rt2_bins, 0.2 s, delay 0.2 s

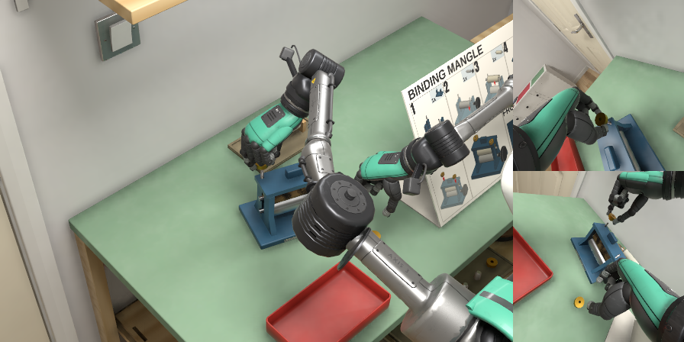R 454 23 922, 0 0 -100, 96 29 0, 26, tips 15 18 125, 16 75 126, 6 44 74, -10 40 66, -21 39 59. L 638 141 982, 0 0 -100, -32 -95 0, 11, tips 16 -29 124, 15 -66 125, 7 -45 63, -10 -43 56, -22 -42 51. Base. Camera -108 850 1967, 52 -49 -70, -68 -74 1

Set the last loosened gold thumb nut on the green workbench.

0 128 128 128 128 128 128 186 128 128 128 128 128 128 128 128 128 128 128 128 128 128 128 128 131 130 127 128 111 255 128 128 128 128 128 128 128 128 128 128 128 128 128 128 128 128 128 128
